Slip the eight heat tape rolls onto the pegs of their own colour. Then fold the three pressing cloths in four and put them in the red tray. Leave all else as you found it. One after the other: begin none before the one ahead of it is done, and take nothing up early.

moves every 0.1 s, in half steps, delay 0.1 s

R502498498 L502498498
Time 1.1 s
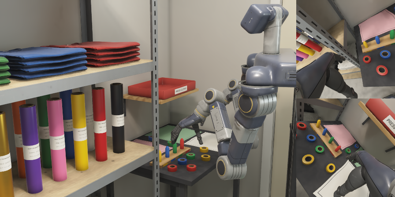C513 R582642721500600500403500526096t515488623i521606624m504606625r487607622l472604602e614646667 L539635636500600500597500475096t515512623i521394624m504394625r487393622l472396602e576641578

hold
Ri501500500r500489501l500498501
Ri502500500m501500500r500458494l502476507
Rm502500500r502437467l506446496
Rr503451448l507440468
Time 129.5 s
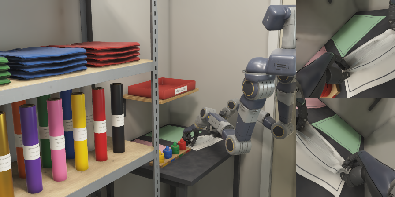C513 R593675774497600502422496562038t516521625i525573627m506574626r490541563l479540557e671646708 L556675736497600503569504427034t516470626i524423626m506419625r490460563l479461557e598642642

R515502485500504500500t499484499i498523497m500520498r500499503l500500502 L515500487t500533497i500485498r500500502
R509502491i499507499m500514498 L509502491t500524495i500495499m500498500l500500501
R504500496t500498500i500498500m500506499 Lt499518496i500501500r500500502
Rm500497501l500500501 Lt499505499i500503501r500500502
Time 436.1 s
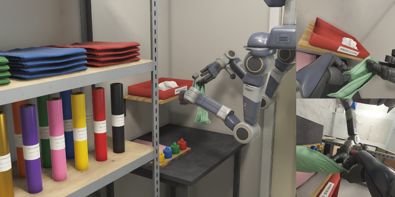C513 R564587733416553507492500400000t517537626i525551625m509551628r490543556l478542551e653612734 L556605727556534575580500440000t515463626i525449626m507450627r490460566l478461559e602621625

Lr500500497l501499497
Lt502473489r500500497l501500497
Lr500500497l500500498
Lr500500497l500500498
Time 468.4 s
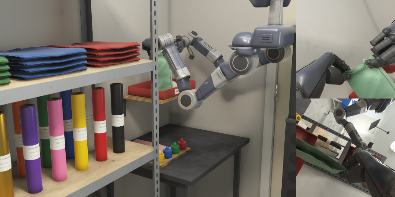C513 R518550752406526478522499402000t517538626i525552625m509551627r490543556l478542551e611579759 L501550740486575565542564436000t515461625i525450626m505451626r490457556l478458551e546593657

R486524529502506496500 L487518521498500500500
R484524527502506496500 L485518521498500500500
R484524529502506496500 L485518521
R486524529502506494500 L483518521498498500500
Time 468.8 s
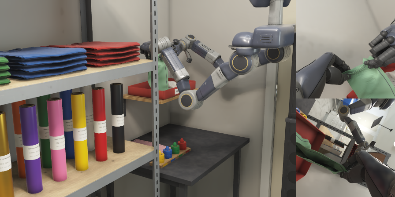C513 R514556758406528482519500402000t517538626i525552626m509551627r490543556l478542551e611577760 L498555745487576564542563434000t515461625i525449626m505451626r490457556l478458551e546593659

R488526529502508494500 L483518521
R490528527502510494500 L485516521498500500500
R489530525502510492500 L483518521
R489532523502510492500 L483520519
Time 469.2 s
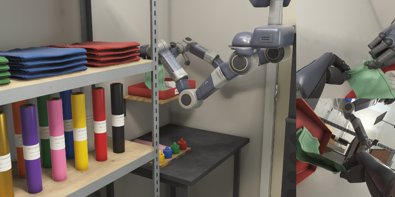C513 R511562764406532487513499401000t517538626i525552626m509551627r490543556l478542551e611575761 L494559751488577563543561433000t515461625i525449626m505451626r490457556l478458551e546592660

R487534521502512492500 L483522515
R487534521502512492500 L485522513
R489530521501512490500 L485520513
R491526521503512488500 L483520515
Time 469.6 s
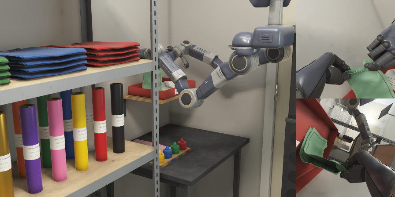C513 R507569769407537494506499400000t517538626i525552626m509551627r490543556l478542551e610575761 L491565755488577562543561433000t515461625i525449626m505451626r490457556l478458551e547592661

R493526518501510486500 L485520515
R493524518501510486500 L487522513
R491524519501510486500 L487522511502498502500
R491524517501510486500 L487522509504498502500
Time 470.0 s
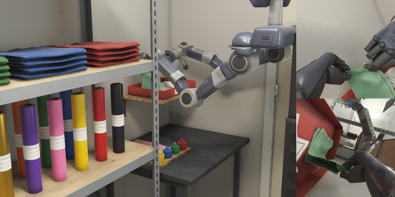C513 R504575772411546500499499400000t517538626i525552626m509551627r490543556l478542551e609572761 L488571760488577563543561433000t515461625i525449626m505451626r490457556l478458551e548592662

R493524516501512486500 L487522511504500502500
R497522514501512486500 L489522513504500502500
R497520512501512488500 L489522513504498504500
R496520508499512488500 L489524511
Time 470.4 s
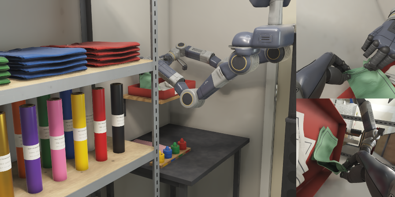C513 R502580776416554506492499400000t517538626i525552626m509551627r490543556l478542551e607569761 L486577764487575564542563435000t515461625i525449626m505451626r490457556l478458551e549593663

R498520508499512488500 L489526511504498504500
R498520508499512490500 L491528511504498506500
R498518506499512490500 L493526510504498506500
R498516506499510490500 L493520510502498506500
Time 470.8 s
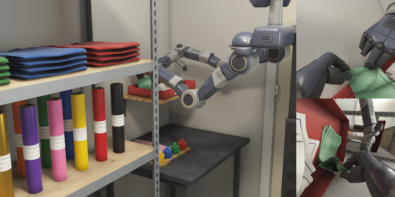C513 R500585778421560512484499401000t517538626i525552626m509551627r490543556l478542551e606568760 L484584767484574566541566437000t515461625i525449626m505451626r490457556l478458551e550594664

R500510504502508492500 L496516506502498506500
R502504502502506496500 L498510500502498504500
R502502500500504498500
L500498496
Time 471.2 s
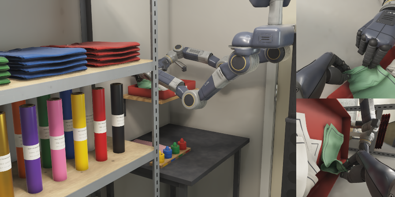C513 R500587779425564516479499402000t517538626i525552626m509551627r490543556l478542551e606568760 L483587769481572567540568438000t515461625i525449626m505451626r490457556l478458551e551594664

hold
hold
R510494495502498500500 L504490494498500500500
R514492493502496502500 L507486490496500498500
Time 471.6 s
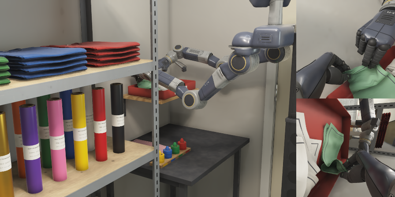C513 R500587779425564516479499402000t517538626i525552625m509551627r490543556l478542551e606568760 L483587769482573566540567438000t515461625i525449626m505451626r490457556l478458551e551594664

R515488491500494504500 L511478485496500496500
R515484489500492506500 L513476481494500494500
R517484489502490506500 L515478479492500493500
R519486487502490506500 L515482479492502493500
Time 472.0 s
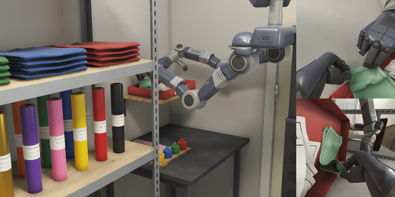C513 R502585776421560512485500401000t517538626i525552625m509551627r490543556l478542551e607570760 L486584766485576563543562435000t515461625i525449626m505451626r490457556l478458551e551594663

R521488485500490504500 L515488481492502495500
R523490483500488502500 L517492481492500495500
R525492480500488502500e510506507 L517494479492500495500
R527492476500490500500 L513496479490500495500
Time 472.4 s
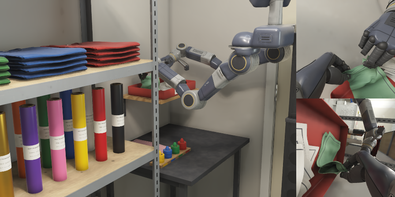C513 R506583773419558505493499400000t517538626i525552625m509551627r490543556l478542551e610573761 L489583762489581558545556431000t515461625i525449626m505451626r490457556l478458551e550594662

R529496476500490498500 L513496479490500493500
R527500476500490498500 L511494479492498493500
R525504476500490496500 L511500477492498495500
R523508477502492494500 L513504477490500497500
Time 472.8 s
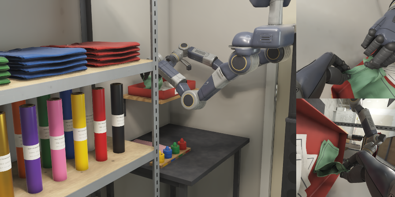C513 R510583767419559499500499400000t517538626i525552626m509551627r490543556l478542551e611577761 L492583758493585552548549427000t515461625i525449626m505451626r490457556l478458551e550594662

R523512477502494494500 L513506477490500497500
R522514475500494492500 L513506477490498495500
R523514477500494492500 L515510477490498495500
R523514479501496490500 L514510475490500497500
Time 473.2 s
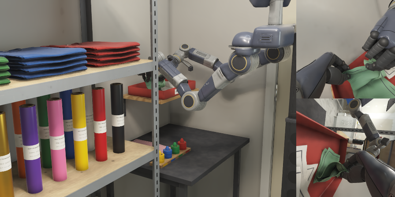C513 R514586762422563496505499400000t517538626i525552626m509551627r490543556l478542551e613580760 L495585754496589546550542424000t515461625i525449626m505451626r490457556l478458551e550595661

R519516481501498488500 L514514475490500497500
R515518483501498488500 L513516475490498497500
R515518485501498488500 L509518477492498498500
R513518485501500488500 L509518481492498498500
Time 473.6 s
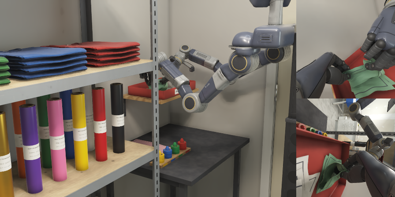C513 R517590758427569495506499400000t517538626i525552626m509551627r490543556l478542551e613581759 L498590750498592540551535421000t515461625i525449626m505451626r490457556l478458551e551598659

R513518487501500488500 L509518481492498498500
R513518487501500486500 L511518479492498498500
R513514487501500488500 L511518479492498498500
R513512489501500490500 L509514481494500498500
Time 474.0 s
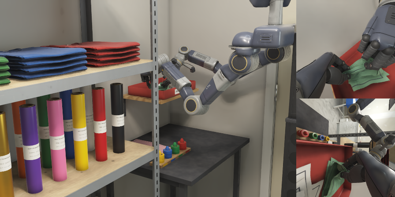C513 R518594756433574495506499400000t517538626i525552626m509551627r490543556l478542551e613582759 L501594746499594534552530420000t515461625i525449626m505451626r490457556l478458551e553600657

R510512493502500492500 L507510486496500498500
R508510494502500494500 L503508490496500498500
hold
hold
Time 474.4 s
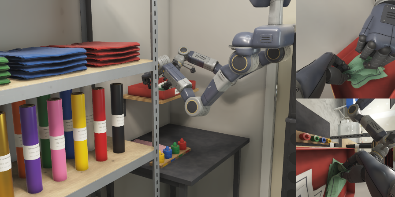C513 R519596754436577496506499400000t517538626i525552626m509551627r490543556l478542551e613583758 L502596745500595532552527419000t515461625i525449626m505451626r490457556l478458551e553601657

hold
R502492506502500502500 L496492500502500502500
R501486510502500506500 L492484504504500502500
R497478514503500510500 L489474509506500504500
R495472518505498514500 L485468511508500504500
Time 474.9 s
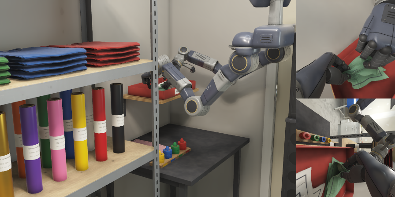C513 R518594756434575496506500400000t517538626i525552626m509551627r490543556l478542551e613582759 L501595746500594534552529420000t515461625i525449626m505451626r490457556l478458551e552599658

R495472520505498516500 L483464513510500503500
R497474520505498518500 L483464513510500503500
R495474522507498518500 L481464515510500505500
R491474523509498515500 L481468515510500505500
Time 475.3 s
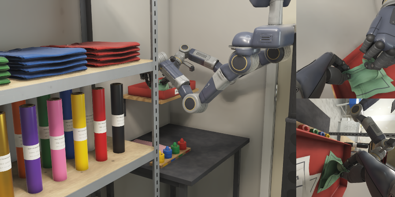C513 R516588760425566497508505400000t517538626i525552626m509551627r490543556l478542551e613581760 L498588750498591540551536422000t515461625i525449626m505451626r490457556l478458551e550596660

R489476525509498513500 L479470517512500505500
R489478525511498513500 L479474519514500507500
R487480525511500515500 L477474519514500507500
R487480523511500515500 L477476519512500507500
